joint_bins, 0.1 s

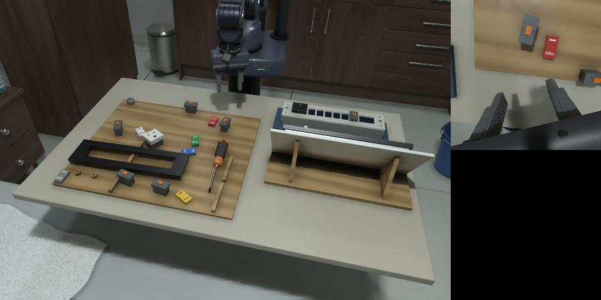R joints 0 31 97 0 52 -19, 472 0 120, 1 0 -100, 31 -95 0, 56. Torso joints 492. Base. Camera 1483 125 715, -76 -10 -64, -14 99 0

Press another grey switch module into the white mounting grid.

141 129 127 128 127 129 129 128 128 128 128
